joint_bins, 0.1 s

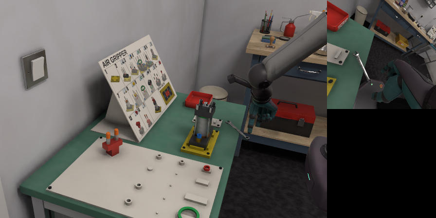R joints 22 10 13 130 -42 54 128, 324 -137 49, 2 11 -99, -31 -94 -11, 44, tips 15 5 125, 15 86 125, 7 44 74, -10 40 66, -22 39 60. Torso joints 635. Base. Camera 344 881 588, 27 -85 -46, -94 -33 6

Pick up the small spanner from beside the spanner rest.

138 127 126 128 143 120 103 77 128 131 129 128 126 128 128 128 128 128 128 128 128 128 128 128 128 128 128
